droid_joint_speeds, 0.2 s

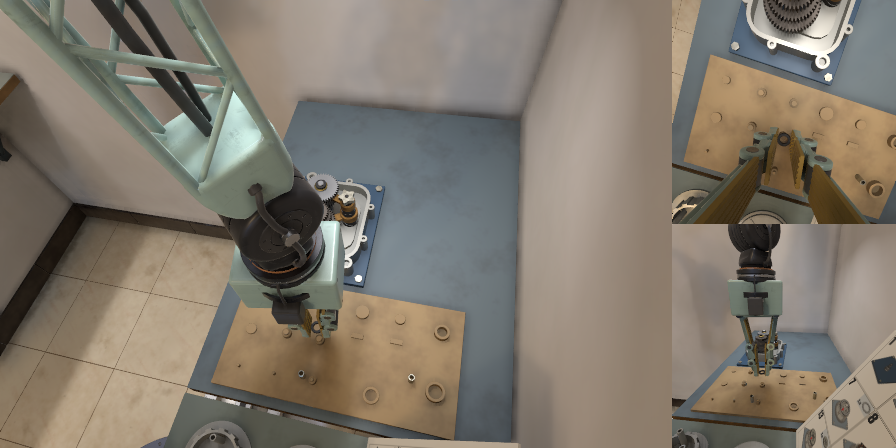R joints 43 35 136 1 9 -54, 419 -363 74, 1 0 -100, 17 -99 0, 19. Torso joints 155. Camera 213 -510 733, 50 20 -84, 23 -97 -10

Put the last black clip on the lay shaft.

[-0.18, -0.20, -0.18, -0.02, 0.39, 0.20, 0.92, 0.000]
